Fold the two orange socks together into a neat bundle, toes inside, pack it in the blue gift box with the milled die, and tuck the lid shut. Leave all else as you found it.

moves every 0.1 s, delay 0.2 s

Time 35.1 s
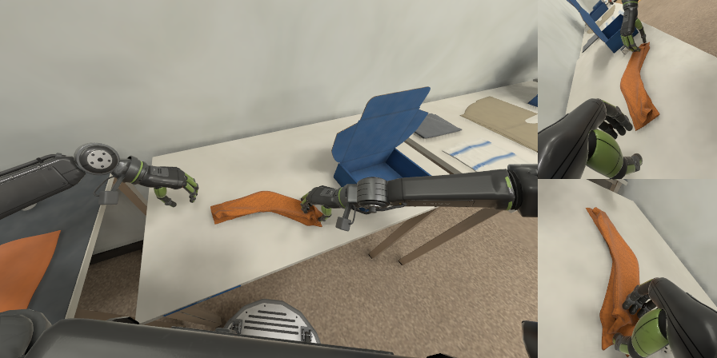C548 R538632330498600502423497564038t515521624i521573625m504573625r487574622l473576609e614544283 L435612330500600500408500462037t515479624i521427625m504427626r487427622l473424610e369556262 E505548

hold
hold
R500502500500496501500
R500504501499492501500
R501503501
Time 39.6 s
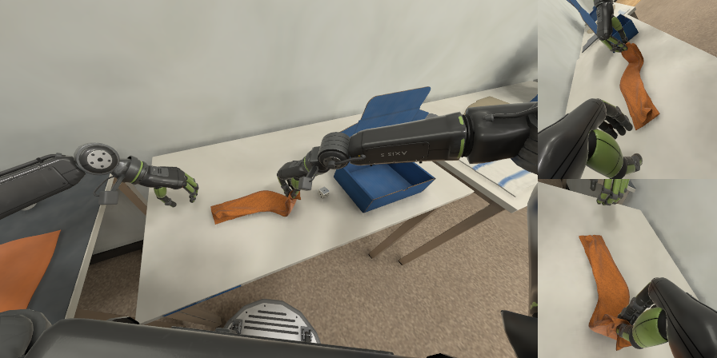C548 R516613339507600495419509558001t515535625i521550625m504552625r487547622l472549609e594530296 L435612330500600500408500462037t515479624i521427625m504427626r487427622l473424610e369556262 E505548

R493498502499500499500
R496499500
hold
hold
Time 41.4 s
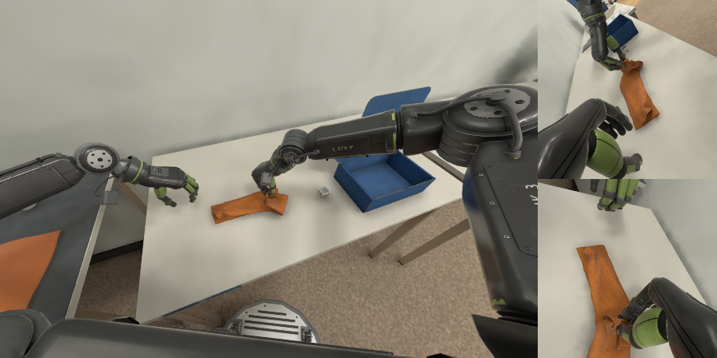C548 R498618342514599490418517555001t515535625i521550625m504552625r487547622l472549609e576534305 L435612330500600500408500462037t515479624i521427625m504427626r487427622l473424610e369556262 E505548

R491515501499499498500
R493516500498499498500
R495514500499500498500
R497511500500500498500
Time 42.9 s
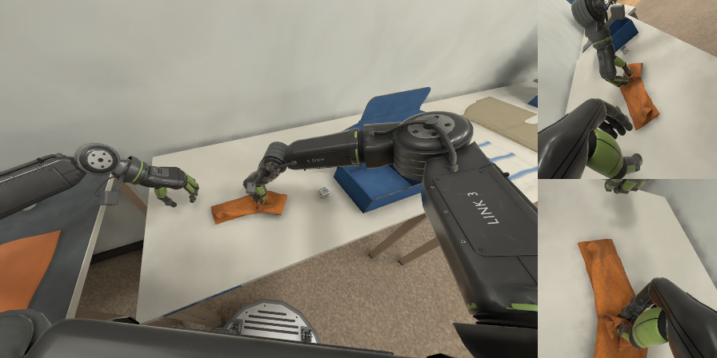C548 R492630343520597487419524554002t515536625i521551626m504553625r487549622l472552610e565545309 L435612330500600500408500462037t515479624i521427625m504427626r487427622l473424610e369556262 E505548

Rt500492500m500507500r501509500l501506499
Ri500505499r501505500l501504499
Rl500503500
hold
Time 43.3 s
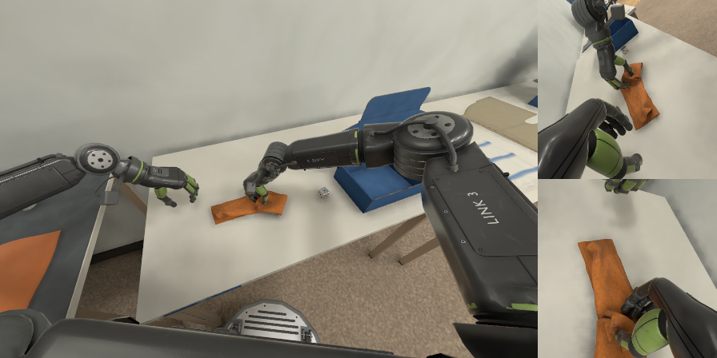C548 R492630343520597487419524554026t515526624i521568625m504567625r488566622l472567609e565545309 L435612330500600500408500462037t515479624i521427625m504427626r487427622l473424610e369556262 E505548

R501498499t500501500
R500496499
R500492499
R499490500
R500492500
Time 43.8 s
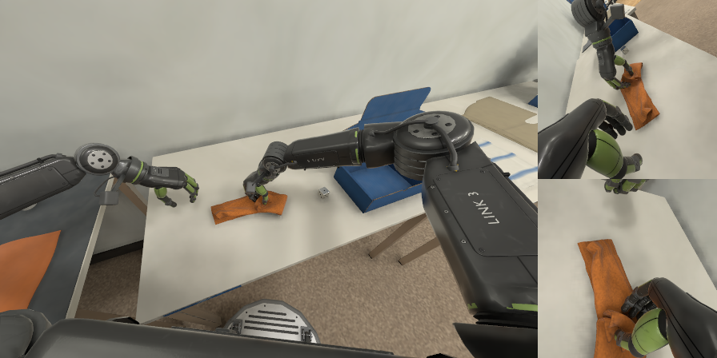C548 R492630343520597487419524554026t515526624i521568625m504567625r488568622l472570609e566545309 L435612330500600500408500462037t515479624i521427625m504427626r487427622l473424610e369556262 E505548

hold
hold
hold
R501492498500501501500t500492500i500508500m500508500r500508500l500508500 L504500499t500501500i500499500m500499500r500499500l500499500
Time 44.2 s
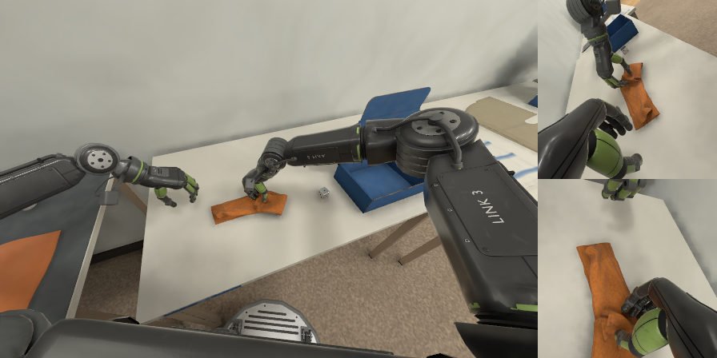C548 R492627344520597487419524554026t515527624i521568625m504567625r488568622l472570609e566543309 L435612330500600500408500462037t515479624i521427625m504427626r487427622l473424610e369556262 E505548

R503483497501502503500 L508501500500501500500
R508475496503503504500i500506500 L512502500
R513471495504503505500 L513503501500502501500
R520474492503503505500e526479490 L514504501
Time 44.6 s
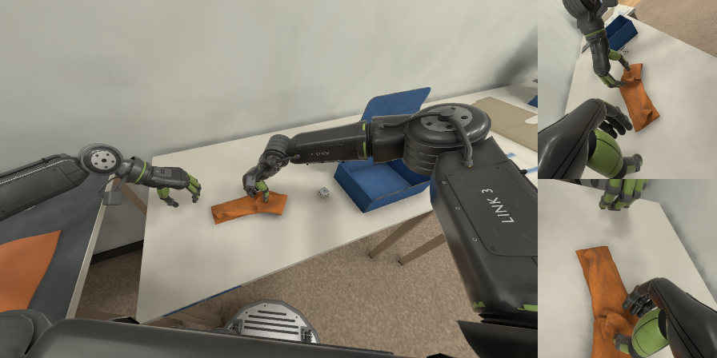C548 R492624343518598487419522555038t515521624i521573625m504573625r488574622l472576610e568541308 L436612330500600500407500462039t515480624i521427625m504426626r487426622l473424610e370556263 E505548

R526479491503503504500 L515504501501501500500
R529485490502503503500 L515504500501501500500
R530488489502502502500 L514504501500501500500
R531491489501502502500 L514505502500501499500
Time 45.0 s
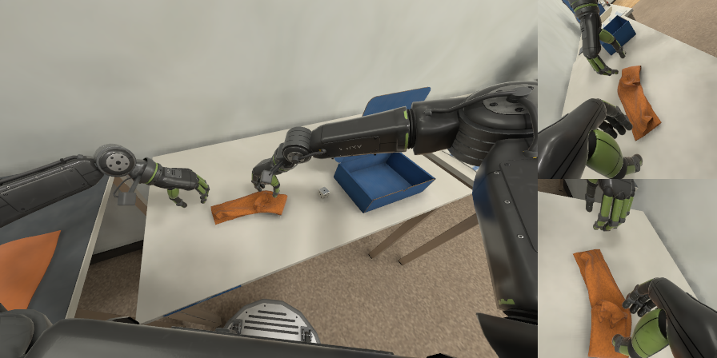C548 R501613340510599492421513560042t515519624i521575625m504575625r488576622l472578609e579533304 L443615331500600500407500464039t515480624i521426625m504426626r487426622l473423610e371558267 E505548

R531492490501502502500 L514505502
R532494489502502503500 L514505501
R532495488502502503500 L514505500501500499500
R532496488501502502500e528498479 L514505500
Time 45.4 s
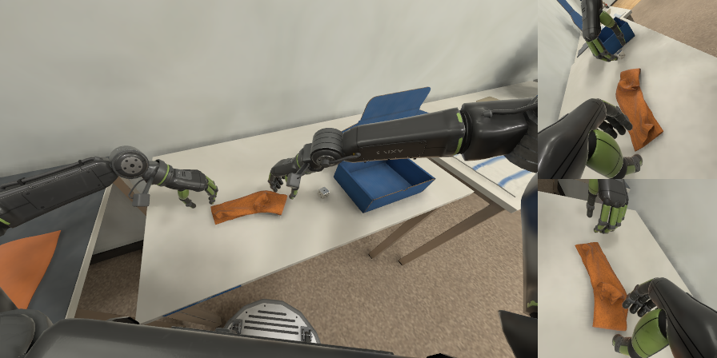C548 R514609336506600495423508563042t515519624i521575625m504575625r488576622l472578609e593530297 L448617332501600500406501465039t515480624i521426625m504426626r487426622l473423610e373561272 E505548

R531497489501502501500 L514505501
R531497490502503502500 L513506502500500499500
R532498490502503502500 L513507502
R530498490501502501500 L512506501
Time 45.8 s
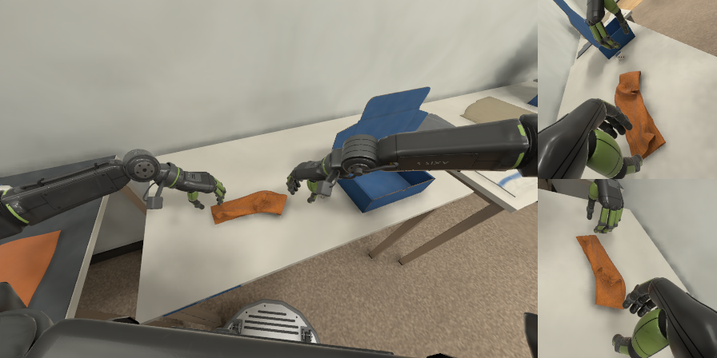C548 R527608332503600497425504566042t515519624i521575625m504575625r488576622l472578609e606529288 L454620333502600501406502465039t515480624i521426625m504426626r487426622l473423610e375563275 E505548

R527498492501502501500 L510505500501500499500
R522498494 L508504500
R516499495500501501500 L506504500
R508499497 L503502500
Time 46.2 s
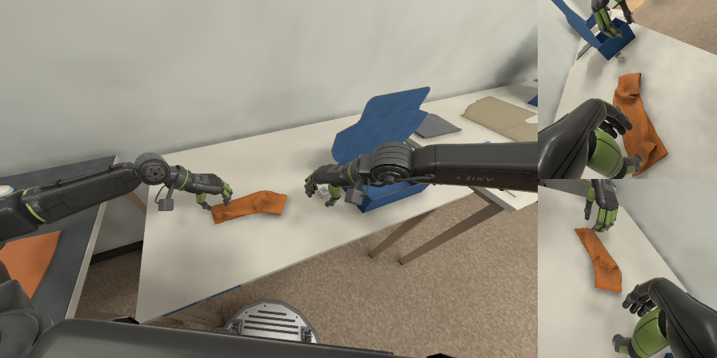C548 R539607328500600500427500568042t515519624i521575625m504575625r488576622l472578609e616532276 L458623334503600501406503465039t515480624i521426625m504426626r487426622l473423610e377566279 E505548

hold
hold
hold
hold
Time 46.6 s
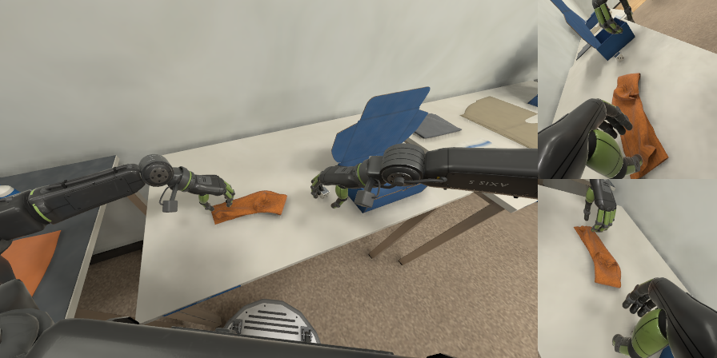C548 R542607328499600499427500569042t515519624i521575625m504575625r488576622l472578609e620533272 L460624334503600501406504465039t515480624i521426625m504426626r487426622l473423610e377567280 E505548

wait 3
R494500501t500511500i500489500m500489500r500488500l500489500 L499499499t500497500i500501500m500501500r500504500l500505500
R487500502t500504500i500498500m500499500r500494500l500494500e489495513 L498500499t500493499i500504499m500503499
R480500504500499500500t500503500i500497500m500497500l501498500 L497502500500499500500t500498500i500501500m500501500
R476501506t500503500i500495500m500495500r500496500l501496500 L497503500t500495499i500503499m500502499
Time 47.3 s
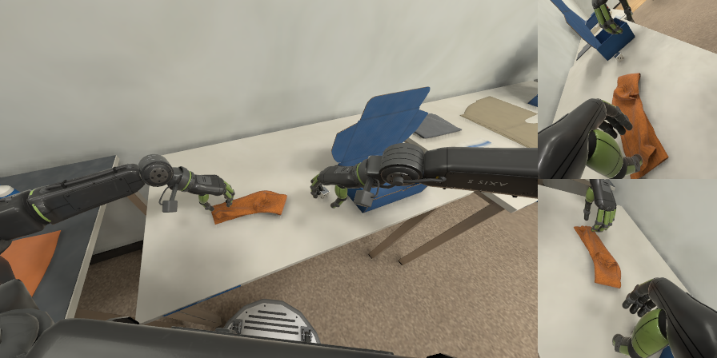C548 R541607328500600499427500569037t515521624i521573625m504573625r488573622l472575610e619533273 L459624334503600501406504465038t515480624i521426625m504426626r487427622l473425610e377566279 E505548

R474502507501498500500i500495500m501495500 L497503500t499500500i500500501m499500500
R474502507t500504500i500495500m500495500 L498503499500500499500t500495499i500502500m500502500
R474502507500499500500t500501500i500499500m500499500 L498504499501499499500t500501500m500502500
R474504507500498500500t500504499i500497499m500498499 L499504499t500498500m500501500
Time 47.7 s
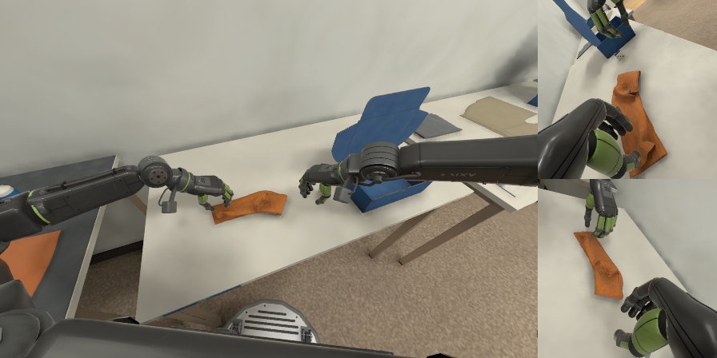C548 R531608331500600500426500567025t515526624i521566625m504566625r488566622l473568610e612532282 L458625334503600501407504465031t515475624i521429625m504428625r487430622l473428610e377567279 E505548

R473505507t500502500i500499500m500499500 L500503499t500503501i500499500
R473506506501499501500t500503500i500498500e476502519 L500503499t500498500i500502500m500501500
R474505506501498501500t501506499i500496500m500498500e477502517 L500503499500500499500t500502500i500501500
R476506507t500500501i500501500m500499500 L501504499
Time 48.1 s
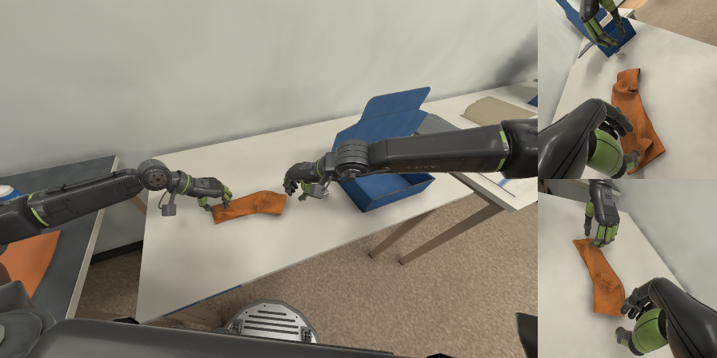C548 R520610334500600499425501566019t515530624i521563625m504564625r488564622l473566610e603533291 L458627334504600502407505464029t515474624i521430625m504430625r487430622l473428610e377567278 E505548

R476506507500499500500t500498500i500502500 L501504499i500499500
R475507507499499501500m500501500 L501504499
R475507507499498502500 L500504499
R475507507498498502500 L500504499
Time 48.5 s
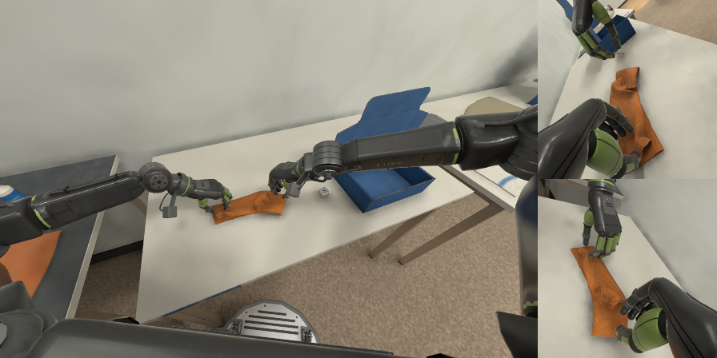C548 R508613338500600500423500564017t515531624i521563625m504563625r488564622l473566610e593534298 L458629334505600502407506464030t515475624i521431625m504431625r487430622l473428610e377568278 E505548

R476508507498499502500 L501503499
R479512507498499502500 L501503499
R486518504499499502500 L501504499
R494522501499499502500 L501504499
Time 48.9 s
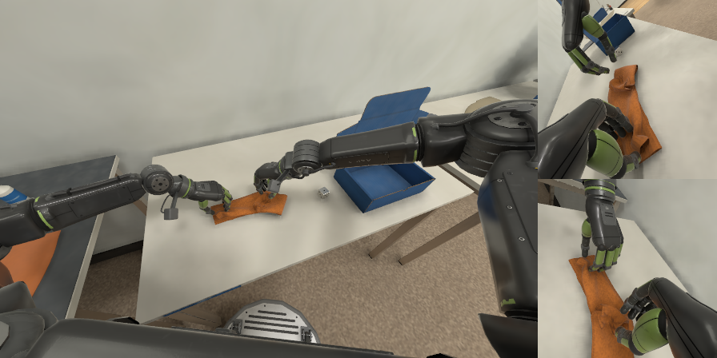C548 R497617341498600496422500562019t515530624i521564625m504564625r488564622l473566610e583538303 L458632334505600502407506464030t515476624i521430625m504431625r487430622l473428610e377569278 E505548

R501522498 L501503499
R505520497 L501502499
R507516497 L500502498r500504500l500503500
R507511497 L500502498t500495500i500502500m500501500r500506500l500505500
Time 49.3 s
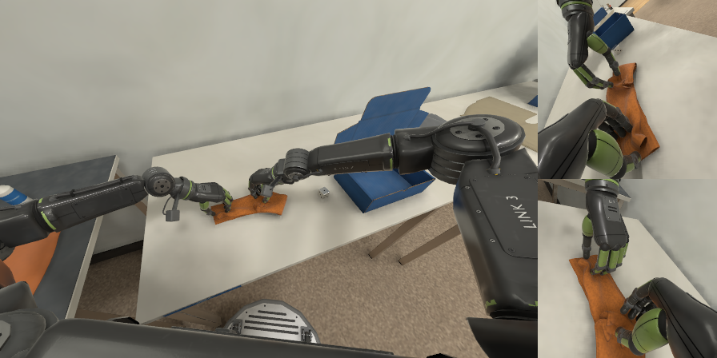C548 R493626342495600494421500561019t515530624i521564625m504564625r488564622l473566610e579545306 L458633334505600502407506464030t515476624i521431625m504431625r487430622l473428610e378569278 E505548

R505505498 Lt501491499i500504500m500502500
R502502499 Lt501491498i500504499
L500502499t501495499i500504500m500503500r500502500l500502500
Lt500499500r500502500l500502500
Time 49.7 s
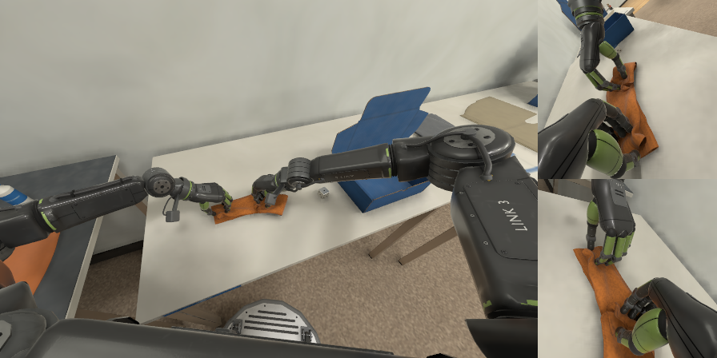C548 R495631342495600494421500561019t515530624i521564625m504564625r488564622l473566610e581549306 L458634334505600502407506464025t515472624i521432625m504431625r487435622l472433610e378569278 E505548

Lt500502501i500501500m500501500
R501499499r500500499 Li500501500m500501500r500502500l500502500
L500502499t500499500i500503500m500502500r500502500l500502500
R501500499 L501502499t500495499i500505499m500503499
R501502499 L502502499t500494499
L503502500t500494499i500504499m500503500r500501500l500501500
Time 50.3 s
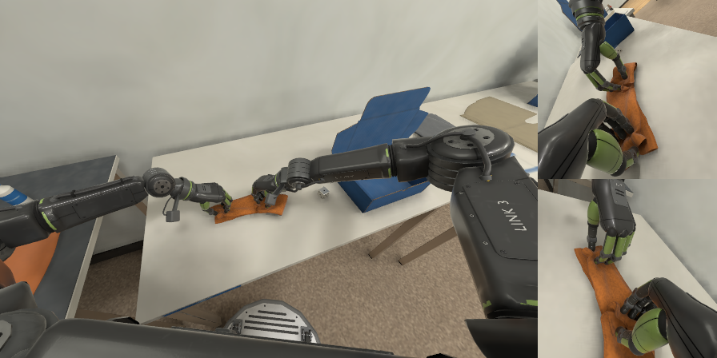C548 R495632342495600494421500561019t515530624i521564625m504564625r488564621l473566610e581549306 L458634334506600502407506464019t516468623i521434625m504434625r487438622l472436610e378570278 E505548

R501502499t500500501m500500501 L503501500i500504499m500502500
Rr500500501 L503501500r500501500l500502500
Lt500497499i500503500m500501500r500502500
Lm500501500l500502500
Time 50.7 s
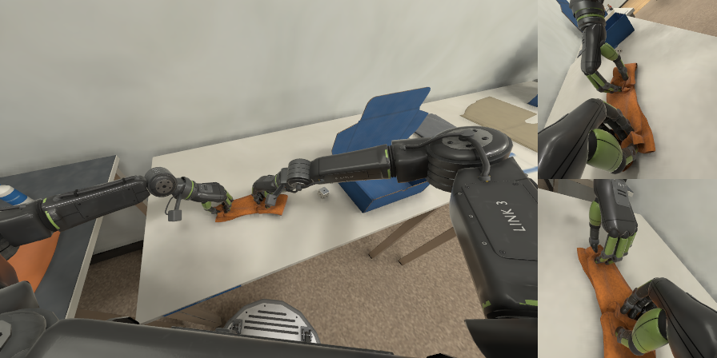C548 R495632342495600495421500561019t515530624i521564625m504564625r488564621l473566610e581549306 L459634335506600502407506464011t516463623i521438624m504437625r488440622l472437610e378570279 E505548

Rt499499500 L501501499m500501500
Lt500497500i500502500m500501500r500501500
Rr500499500 Lm500501500l500501500
Rm501500500 Lt500496499i500503499m500501500r500501500
Lt500496499m500502500r500502500l500502500
Lt500496499
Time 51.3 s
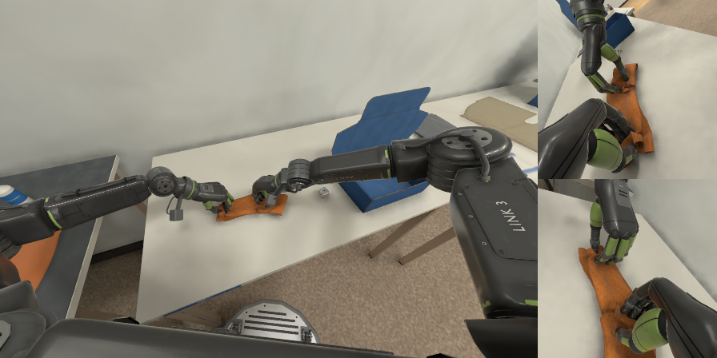C548 R495632342495600495421499561019t515530625i521564625m504563625r488564622l473566610e581550306 L460634335506600502407506464007t515462623i521440624m504439624r488442622l472440610e379570279 E505548

Rm500501500
Rr499500499 Li500503500
Lt501496499m500501500
R502495498m499501501e499492500 L500500499500500501500t501493498i500505499m500502500
R502487498e501487499 L501497499r500501500l500501500
R503476498 L502494499t501492497i499506498m500502499
R505467497501500500500m500499500r501500500 L502490499500500501500t501493498r500502500l500502500
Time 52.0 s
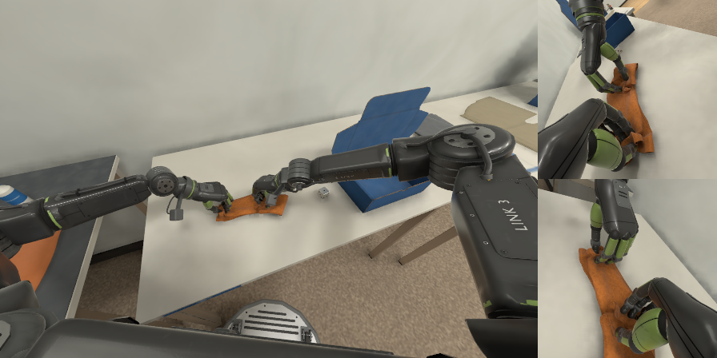C548 R496631341495600495421500561019t515530625i521564625m504564626r487564621l473566610e580548306 L460633335505600502407506464005t515461623i521441625m504441625r488444622l472442610e379570279 E505548

R513468495502501499500m500499499 L503487499500500501500m500502500
R523475492502501498500 L503486499499500502500i500505499
R532482491502502498500 L504487500m500502500
R535486490502502498500 L505488500500502501500t501493498i500506499m500502499r500501500
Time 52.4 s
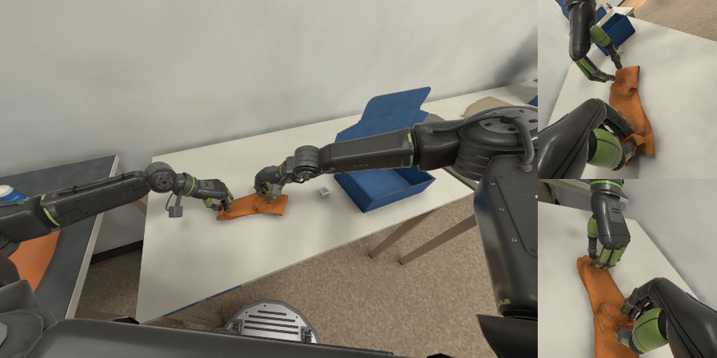C548 R500619340496600496421499562020t515530625i521564625m504564625r488564621l473566610e585540303 L460630335504600502407504464002t515459622i520442624m504443624r488446622l472444610e379569280 E505548

R536490489502501498500 L505487501500503501500i500506498m500502499l501501500e503494507
R536491489501501498500 L505487501500503501500
R536492489500502499500 L506488502500503501500t501492497i500506498m500503499r500501500l500501500
R537493489500503500500e527493476 L507490502499503501500
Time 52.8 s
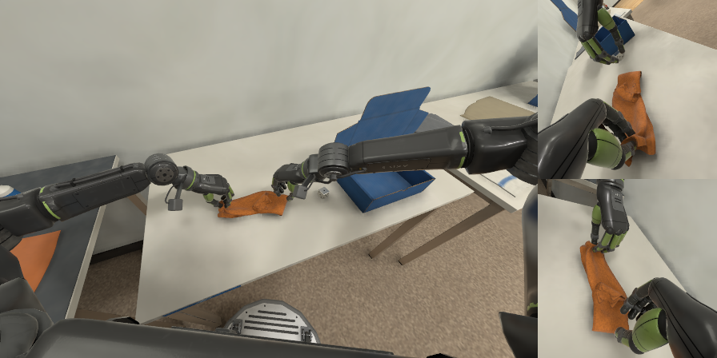C548 R514614336499600500423500564020t515530625i521564625m504564625r488564621l473566610e597535296 L462625336502600501406502466001t515459623i521443625m504443624r488447622l472444610e379568282 E505548

R535494490t501500500e525495476 L508490502499502501500
R532495492500502500500e523498477 L507491502500502501500
R527497493 L506493502500502501500
R521499494 L505495501
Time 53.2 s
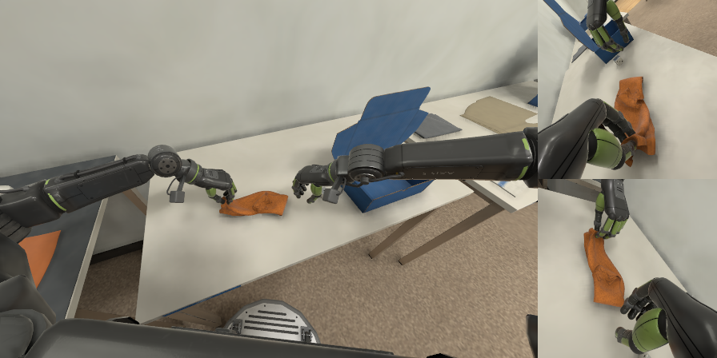C548 R529611332499600500425499566020t515529625i521564625m504564625r488564621l473566610e609532285 L464621337501600500405501470001t515459623i521442625m504444624r488447622l472445610e381567285 E505548

R513500496500501500500 L503496500500501500500
R506499498 L501498499
R501499499
hold
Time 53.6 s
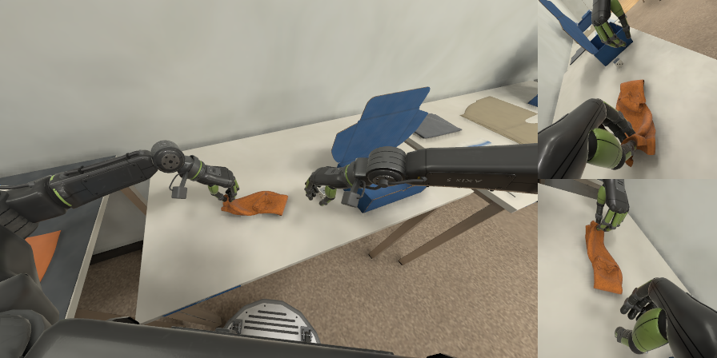C548 R537611330499600500426499567019t515530625i521564625m504564625r488564621l473566610e615533278 L466619337500600500404500471001t515459623i521442625m504444624r488447622l472445610e382566287 E505548

L500499499
hold
L501498499
R501499499 L504494500500501501500
R502499498 L508490502500502502500
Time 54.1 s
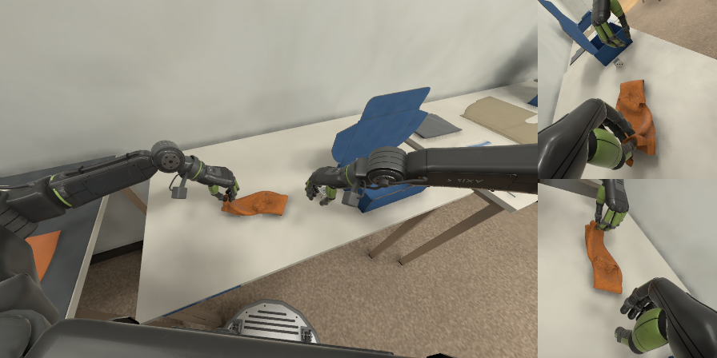C548 R537611330499600500426499568019t515530625i521564625m504564625r488564621l473566610e616533278 L466619337500600500404500472001t515459623i521442625m504444624r488447622l472445610e383567287 E505548

L513487504500503503500
R502499498 L517485504499504504500
R503499497 L520485505499505504500
R504499497 L521489505499505504500
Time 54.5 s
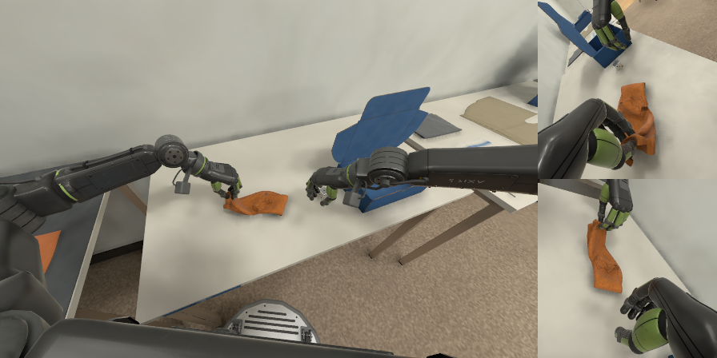C548 R538611330499600500426499568019t515530625i521564625m504564625r488564621l473566610e616533278 L468617338498600500404498474001t515459623i521442625m504444624r488447622l472445610e385566291 E505548

R504499497 L521494504499505504500
R504499497 L522497504499506505500
R504499497 L522499504500506505500
R503499498 L523501503500506505500
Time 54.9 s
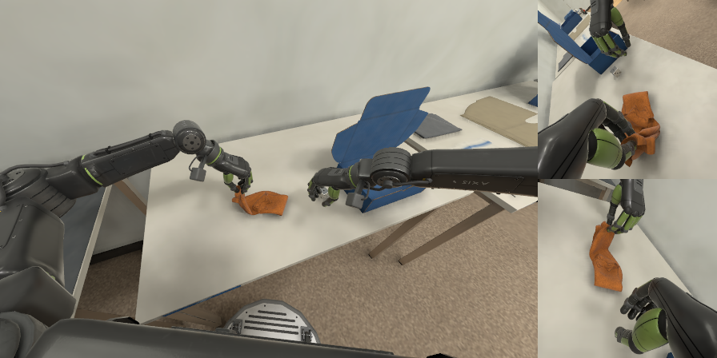C548 R539611329499600500426499568019t515530625i521564625m504564625r488564621l473566610e617533276 L477612341492600498402491482001t515459623i521442625m504444624r488447622l472445610e394565300 E505548

R503499497 L522502503500506505500
R503499497 L522503502500506505500
R503499497 L522503502500506505500
R503499498 L521505501500506506500e529497515
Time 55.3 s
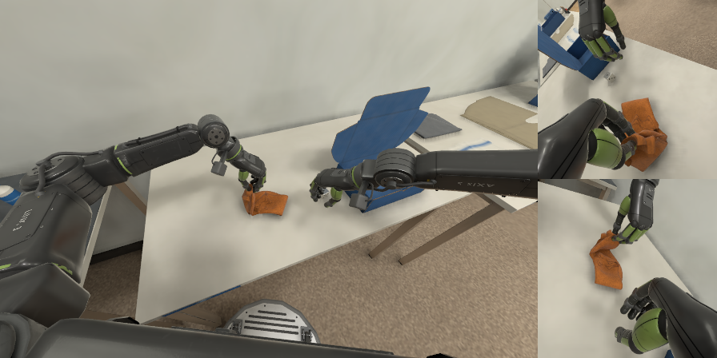C548 R540611329499600500426499568019t515530625i521564625m504564625r488564621l473566610e618534275 L487612342484599499402484491001t516459623i521442625m504444624r488447622l472445610e405565308 E505548

R503499498 L520508501500506506500e528497513
R503499498 L520511501500505505500e527499511
R503499497 L519513500501505505500e527503509
R503500497 L517515499501505505500e525504507
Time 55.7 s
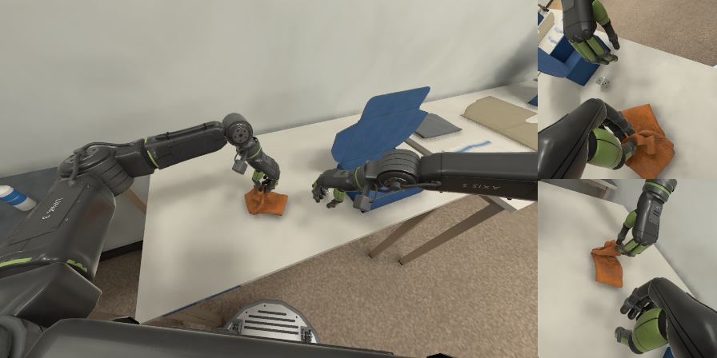C548 R542611328499600500426499568019t515530625i521564625m504564625r488564621l473566610e619534273 L495615343475597500403475500000t516459623i521442625m504444624r488447622l472445610e416564314 E505548

R502499498 L514514499500505505500
R501499498 L511513500500504505500
R501499498 L507511500501502505500
L504508499501501503500
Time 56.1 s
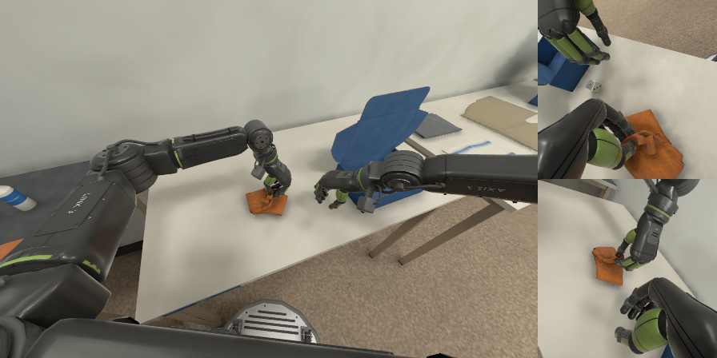C548 R543611327499600500426499568019t515530625i521564625m504564625r488564621l473566610e620534272 L503621344468595502406467507000t516459623i521442625m504444624r488447622l472445610e427565317 E505548

L502503499
R499499499
hold
hold
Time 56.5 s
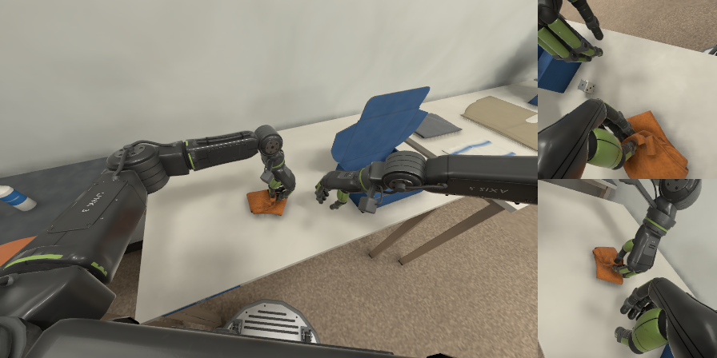C548 R544611327499600500426499568019t515530625i521564625m504564625r488564621l473566610e620534271 L505625344463593504408463509000t516459623i521442625m504444624r488447622l472445610e432566318 E505548

L499499499
hold
R498499499 L498499499
hold
R498499499
L499500499
L499500499500500501500
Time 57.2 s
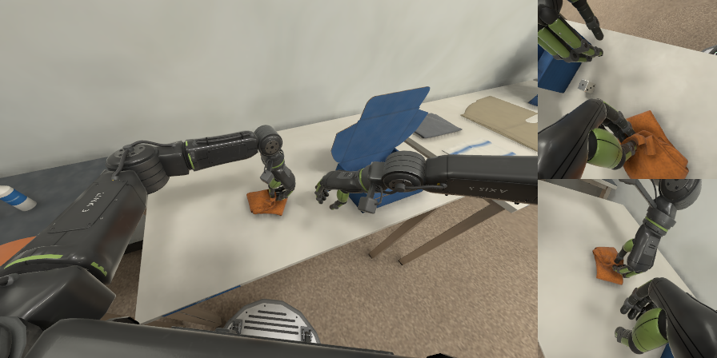C548 R544611327499600500426499568019t515530625i521564625m504564625r488564621l473566610e620534271 L505625344463593504408463509000t516459623i521443625m504444624r488447622l472445610e432566318 E505548

hold
hold
hold
hold
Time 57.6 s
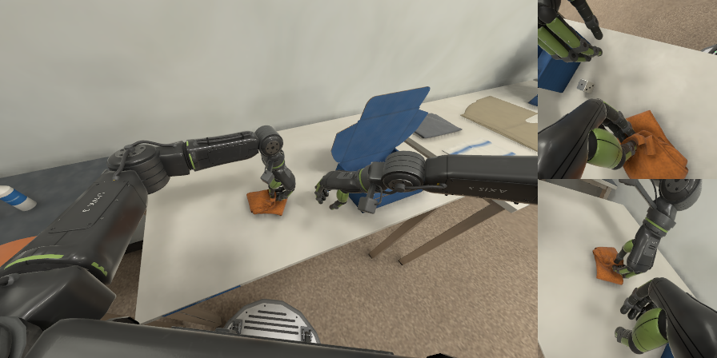C548 R544611327499600500426499568019t515530625i521564625m504564625r488564621l473566610e620535271 L505625344462593504408462509000t516459623i521443625m504444624r488447622l472445610e432566318 E505548

L500501497500502499500
L502504494500503500500
L502506493500503500500
L502506493
L502507494500502500500
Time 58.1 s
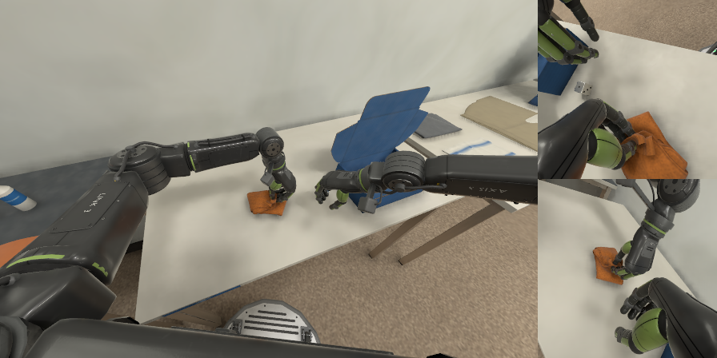C548 R544611327499600500426499568019t515530625i521564625m504564625r488564621l473566610e620534271 L506627343462593505408462511000t516459623i521442625m504444624r488447622l472445610e433567318 E505548

L501507494500502500500
L500504496
hold
hold
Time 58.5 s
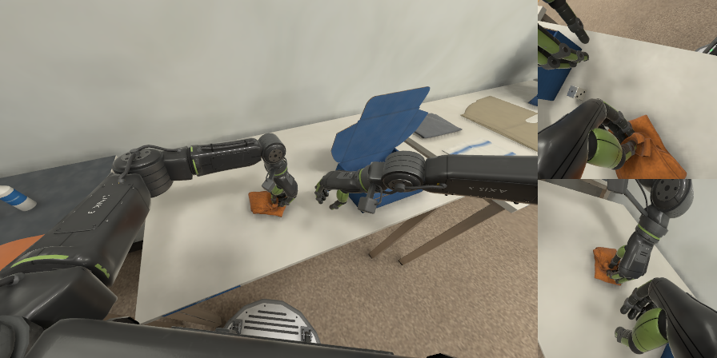C548 R544611327499600500426499568019t515530625i521564625m504564625r488564621l473566610e620534271 L507630341463593506408462514000t516459623i521442625m504444624r488447622l472445610e433569318 E505548

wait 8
L500499499t501493498m500501500
L501498499t500499499i499502499m500498500r500496500l500496500
L502496499t500508501i500496500m500493501r500491500l500492500
L502494499500500499500t499513502i500492501m500490501r500489500l500489500
L501490499500500497500t500513502i500492501r500491500l500491500
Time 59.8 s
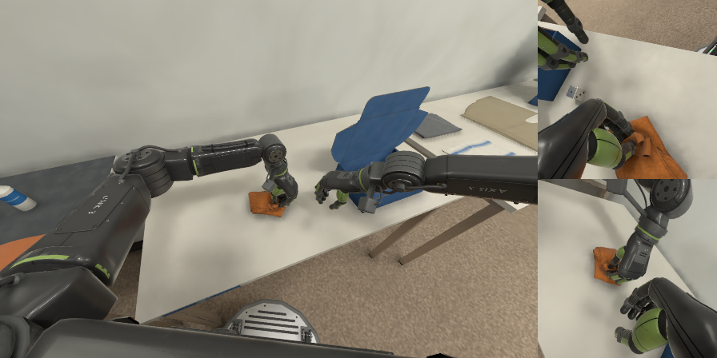C548 R544611327499600500426499568019t515530625i521564625m504564625r488564621l473566610e620534271 L507630340463593506408462514001t516459623i521442625m504444624r488447622l472444610e434569318 E505548

L498486499500499495500t500508501r500494500l500494500
R498499499 L496482500499499493500t500503500i500499500
L494481500499499491500
L491482501499498490500
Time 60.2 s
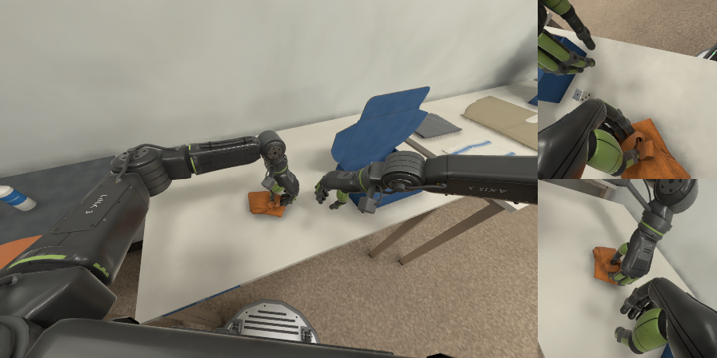C548 R544611327499600500426499568019t515530625i521564625m504564625r488564621l473566610e620534271 L508626340466594505407466513023t515472625i521434626m504434625r488435621l472433610e432568318 E505548

L489485501499498490500
L485487501499498490500
L482490501499498491500
L483493500499499493500
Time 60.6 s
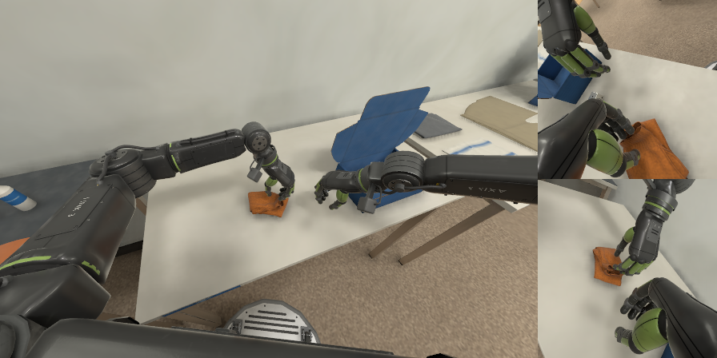C548 R544611327499600500426499568019t515530625i521564625m504564625r488564621l473566610e620534271 L505619341479598503403479512023t515473624i521434626m504434625r488434621l472432610e423568316 E505548

L487496500499499495500
L493497500
L498499499500500499500
hold
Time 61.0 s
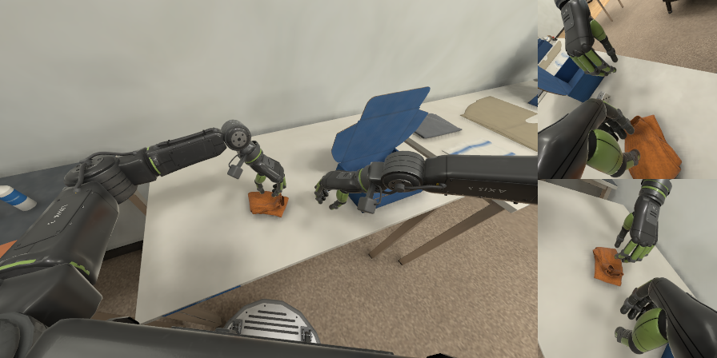C548 R544611327499600500426499568019t515530625i521564625m504564625r488564621l473566610e620535271 L499616342490600502401490510023t515473624i521434626m504434625r488434621l472432610e414569312 E505548

hold
R502502502500501499500t500494500i500506500m500506500r500506501l500506500 L497501499t500505500i500495500m500495500r500495500l501495500
R505505506500503499500t500486500i500514500m500515500r500512501l500513500 L495503499499500499500t500517500i500483500m500484500r500484500l500483500
R507508510500505500500r500512500l500512500 L493504499t500518500i500481500m500484500l500482500e494500497
